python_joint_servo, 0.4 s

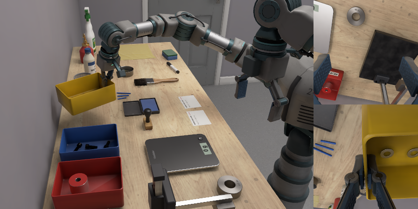R joints 127 42 -122 63 -83 92 -88, 618 -450 135, 7 -29 -95, 97 23 0, 2. L joints 130 31 -80 90 -59 115 -112, 432 134 302, 0 0 -100, 0 100 0, 96. Torso joints 271. Base. Camera 869 533 637, -37 -77 -51, -90 43 1
right.servo_j([2.223, 0.730, -2.131, 1.107, -1.450, 1.603, -1.543])
right.gripper.move(0.002)
left.servo_j([2.266, 0.547, -1.403, 1.563, -1.027, 2.010, -1.956])
left.gripper.move(0.096)
torso.move(0.271)
base.move(0.000, 0.000, 0.000)

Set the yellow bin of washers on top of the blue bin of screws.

right.servo_j([2.218, 0.710, -2.078, 1.114, -1.455, 1.550, -1.789])
right.gripper.move(0.000)
